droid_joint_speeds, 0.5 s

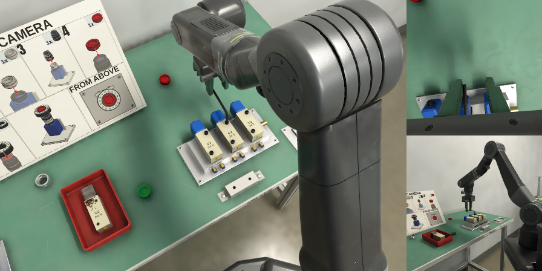R joints -42 43 73 1 63 1, 520 329 918, -1 1 -100, 65 -76 -1, 33. Torso joints 421. Base. Camera 25 233 1594, 46 12 -88, 25 -97 -1

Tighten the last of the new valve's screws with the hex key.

[0.20, -0.11, 0.20, 0.00, -0.08, 0.93, 0.71, 0.000, 0.000, 0.000, 0.000]
